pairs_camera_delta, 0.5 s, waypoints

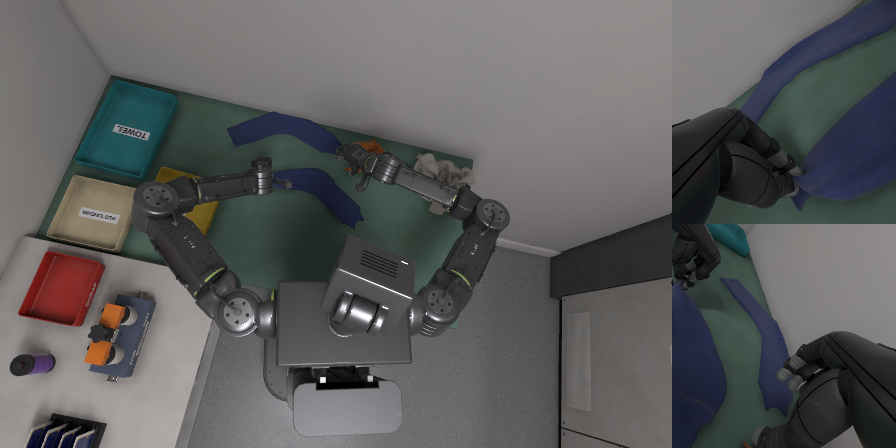R 30 -186 1203, -22 17 96, -62 -79 -1, 45, tips 13 10 104, 18 68 105, 3 68 105, -10 68 102, -23 70 91. L -224 -160 1257, -11 30 95, 7 95 -29, 0, tips 10 -34 104, 18 -41 105, 4 -43 106, -11 -38 103, -23 -40 91. Base. Camera 1213, 11 -30 -95

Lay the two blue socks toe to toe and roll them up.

R: position x=+0 y=+0 z=+0 grip=-1 thumb thumb_x=+0 thumb_y=-1 thumb_z=+0 index index_x=+0 index_y=+1 index_z=+0 middle middle_x=+0 middle_y=+1 middle_z=+0 ring ring_x=+0 ring_y=+0 ring_z=+0 | L: position x=-10 y=+22 z=+24 rotation rx=+0.1 ry=-0.8 rz=-2.5 thumb thumb_x=+10 thumb_y=-42 thumb_z=-30 index index_x=-3 index_y=+25 index_z=-15 middle middle_x=+0 middle_y=+13 middle_z=-8 | base forward=+0 left=+0 turn_left=+0.0
